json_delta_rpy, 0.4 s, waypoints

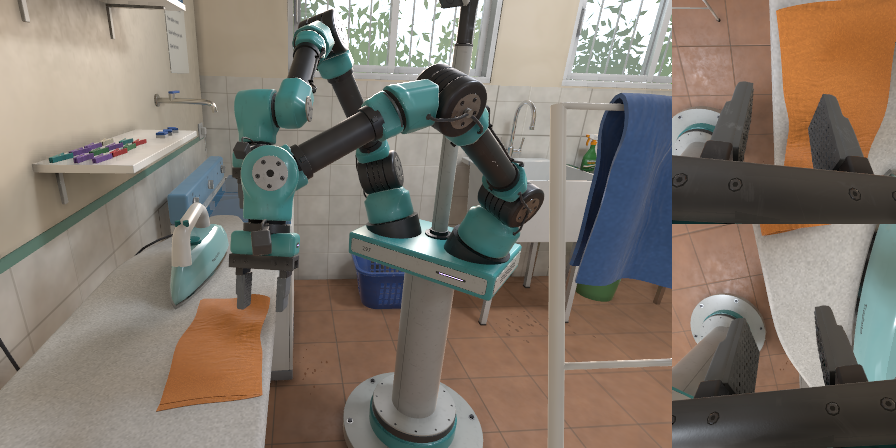R 633 -133 1058, 23 21 -95, 68 -73 0, 47. L 807 69 987, 28 19 -94, 54 -84 -1, 47. Camera 1158 467 1308, -75 -56 -35, -61 79 3

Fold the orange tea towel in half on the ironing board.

{"right": {"position": {"x": -0.2, "y": -0.2, "z": 0.2}, "rotation": {"roll": -0.3, "pitch": -0.2, "yaw": 0.0}}, "left": {"position": {"x": -0.9, "y": 60.0, "z": 32.0}, "rotation": {"roll": 0.0, "pitch": 0.1, "yaw": 0.1}}}
